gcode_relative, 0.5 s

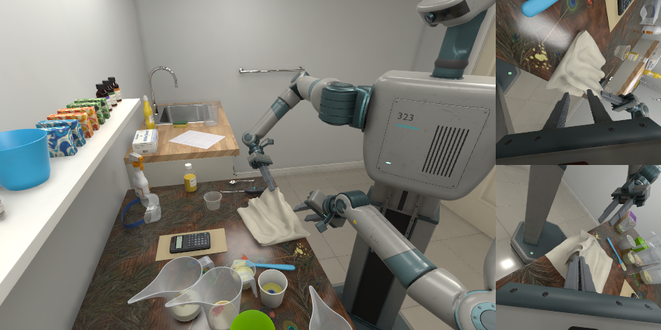R 13 -482 893, 39 70 -60, 89 -12 44, 3. L 133 -291 917, -38 -65 -66, 23 -75 62, 43. Camera 862 -38 1508, -73 -50 -46, -56 83 0

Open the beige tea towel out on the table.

T1 G91 G1 X0.0 Y0.0 Z0.0 A0.0 B0.0 C0.0 S4.4
T2 G91 G1 X-7.2 Y32.2 Z-30.3 A-5.2 B-13.6 C-12.5 S46.4
